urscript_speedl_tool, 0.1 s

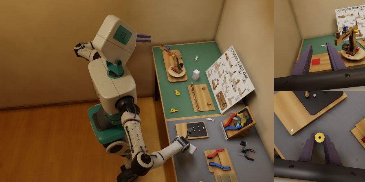R 259 1385 655, 29 89 35, 77 0 -64, 25. L 39 1167 1482, 98 17 3, 3 0 -100, 40. Base. Camera 1407, -4 77 63, 100 5 0

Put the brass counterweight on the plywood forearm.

speedl(in_tool([0.029, 0.000, -0.068, 0.00, 0.00, 0.00]), a=5) # right
rq_move(253) # right
speedl(in_tool([0.000, 0.000, 0.000, 0.00, 0.00, 0.00]), a=5) # left
rq_move(175) # left
set_base([0.000, 0.000, 0.00])
